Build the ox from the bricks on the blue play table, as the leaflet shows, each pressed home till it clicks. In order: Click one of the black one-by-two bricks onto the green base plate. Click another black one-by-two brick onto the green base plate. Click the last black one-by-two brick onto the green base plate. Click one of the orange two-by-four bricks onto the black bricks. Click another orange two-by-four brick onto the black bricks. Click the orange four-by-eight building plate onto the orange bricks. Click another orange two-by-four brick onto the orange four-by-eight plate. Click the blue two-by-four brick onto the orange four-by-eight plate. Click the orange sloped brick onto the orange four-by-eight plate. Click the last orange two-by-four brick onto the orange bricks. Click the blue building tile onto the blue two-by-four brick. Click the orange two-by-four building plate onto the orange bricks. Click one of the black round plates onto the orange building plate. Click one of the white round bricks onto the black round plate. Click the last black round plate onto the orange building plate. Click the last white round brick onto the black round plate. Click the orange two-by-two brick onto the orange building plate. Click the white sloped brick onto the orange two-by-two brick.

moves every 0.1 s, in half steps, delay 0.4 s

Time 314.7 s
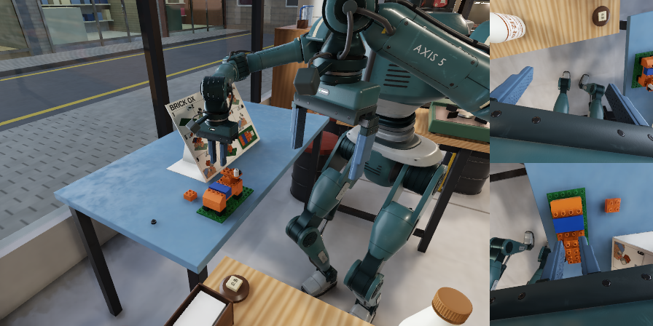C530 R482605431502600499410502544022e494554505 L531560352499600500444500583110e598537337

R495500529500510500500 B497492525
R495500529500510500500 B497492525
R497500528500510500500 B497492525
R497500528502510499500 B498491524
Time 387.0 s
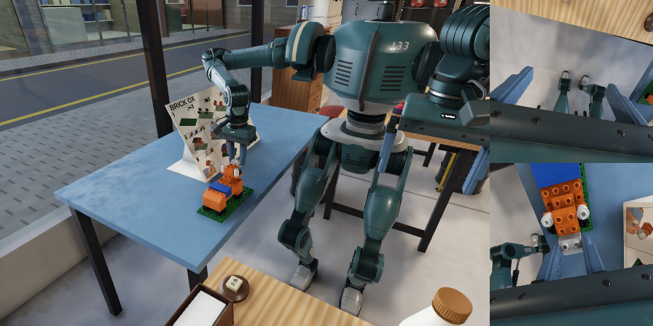C530 R495616450502600499415502553030e474554522 L570567347500600500416500554110e638544360

hold
R500502500
hold
hold
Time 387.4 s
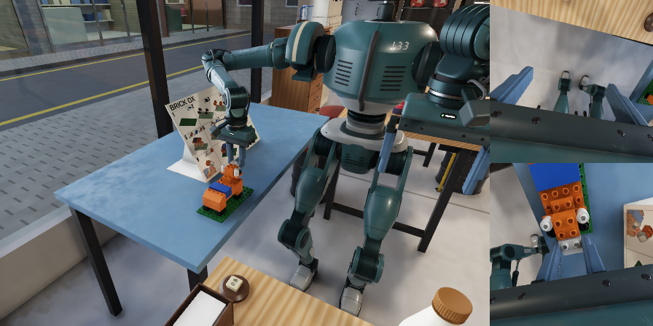C530 R495617450502600499415502552030e474555522 L570567347500600500416500554110e638544360

hold
R500502500
R498504501
R500504500
R500504500
R500504500
hold
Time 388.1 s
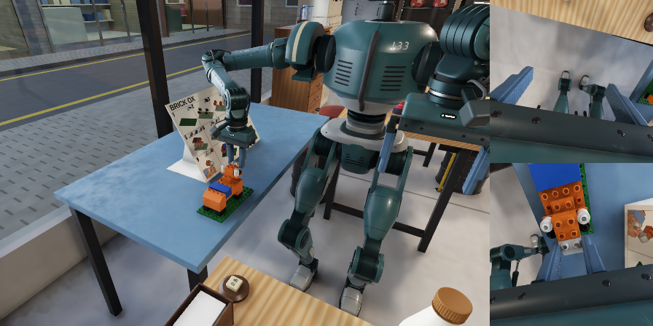C530 R495618450502600499415502552030e475555521 L570567347500600500416500554110e638544360

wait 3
R498504501
hold
R498506501
R498508501
R498510501
R500510500
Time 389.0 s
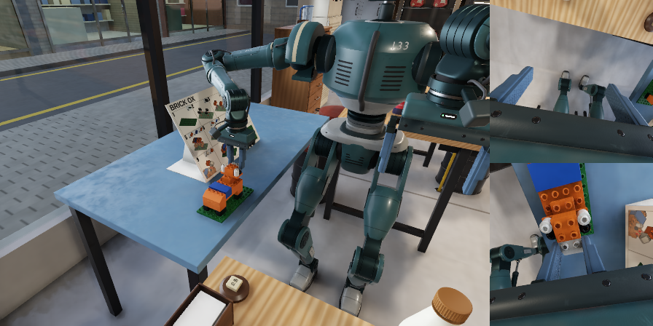C530 R495619450502600499415502552030e475555522 L570567347499600500416500554110e638544360

R500510500
R501512502
hold
hold
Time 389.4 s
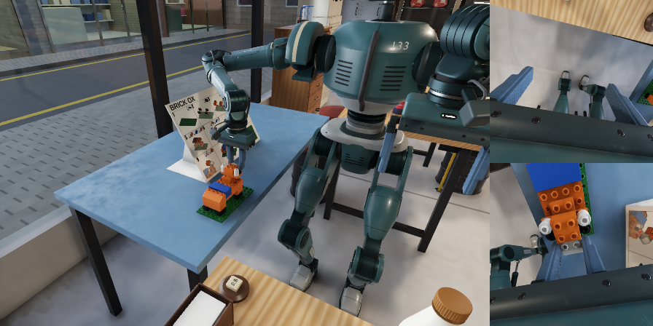C530 R494619450502600499415502552030e475555522 L570567347499600500416500554110e638544360

R500510500
R500508500
R500504500
R502502499
R502500499
R502498499
hold
R500498500
hold
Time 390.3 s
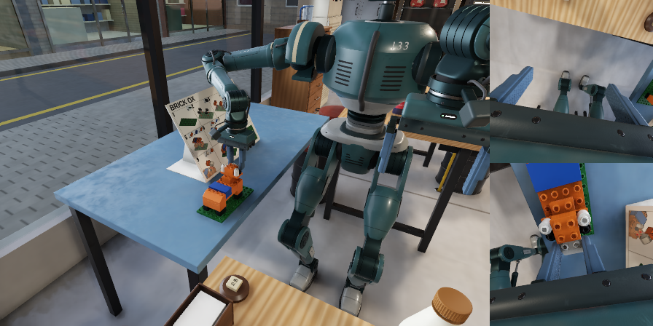C530 R495619450502600499415502553030e475556521 L570567347500600500416500554110e638544360

hold
R500500500
R500502500500500500515
R500502500500500500512
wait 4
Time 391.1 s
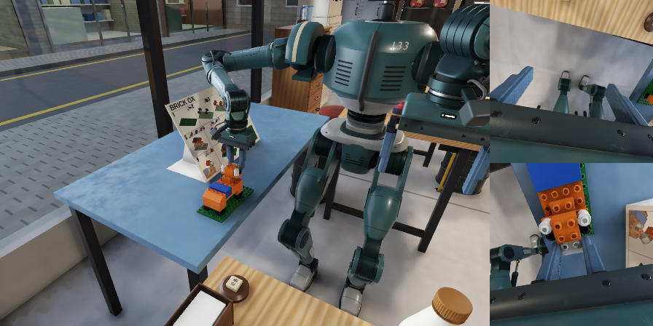C530 R495619450502600499415502552033e475556521 L570567347500600500416500554110e638544360

R500486500
R500470500500500500505
R500448497
R501432492500500500523
R505426474
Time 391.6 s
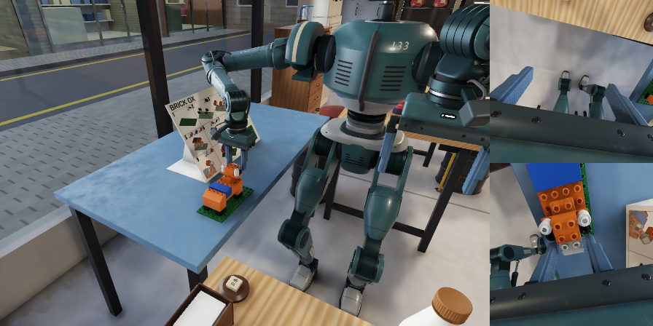C530 R495619450502600499415502552042e475556521 L570567347500600500416500554110e638544360

R507432451502498499532e486510443
R508442433
R508450425500498500529
R509458430
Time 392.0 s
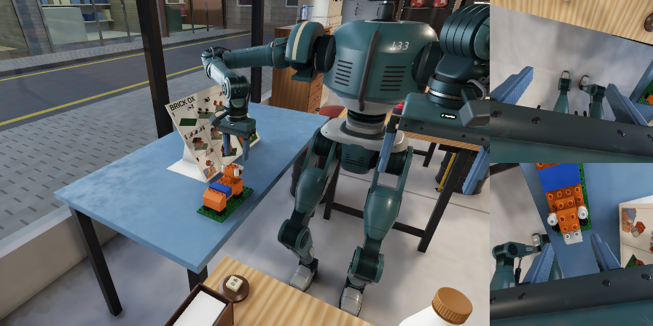C530 R495607449501600499415502552061e474553521 L570567347500600500416500554110e638544360

R506464442500498500518
R506476459
R505486474e498492471
R502494486
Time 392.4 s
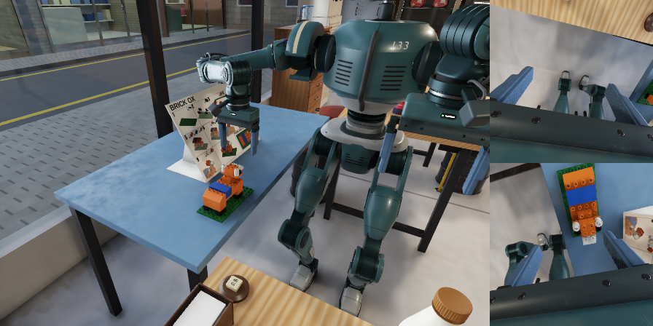C530 R497595435502600499414502551097e471557506 L570567347500600500416500554110e638544360

hold
hold
hold
hold
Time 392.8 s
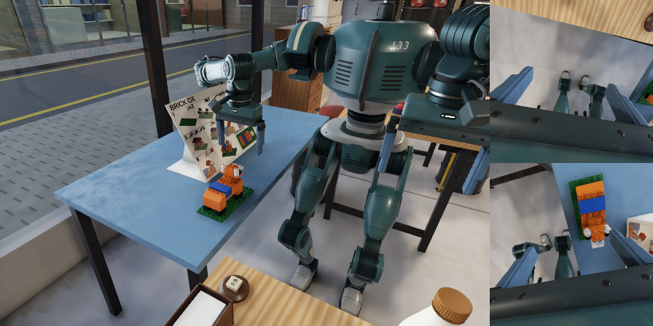C530 R498591427502600499414502551110e471557494 L570567347500600500416500554110e638544360

hold
hold
hold
hold
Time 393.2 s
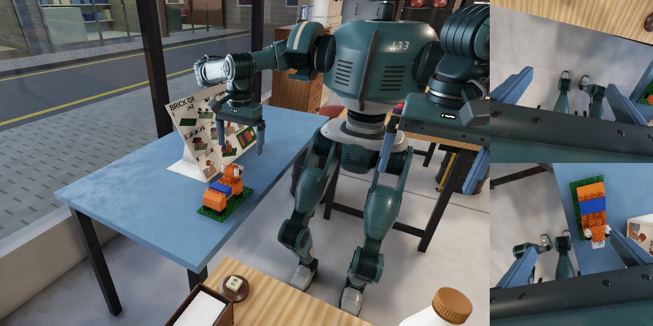C530 R498591427502600499414502551110e471557494 L570567347500600500416500554110e638544360

hold
hold
hold
hold
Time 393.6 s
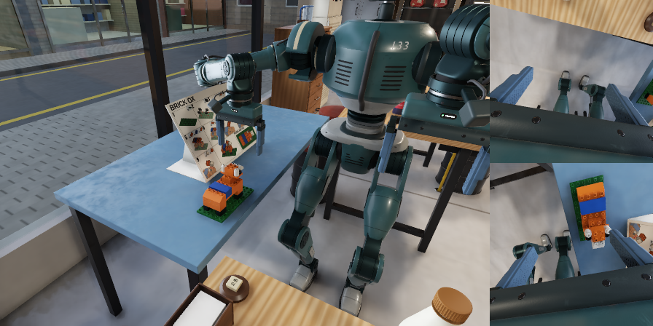C530 R498591427502600499414502551110e471557494 L570567347500600500416500554110e638544360

done
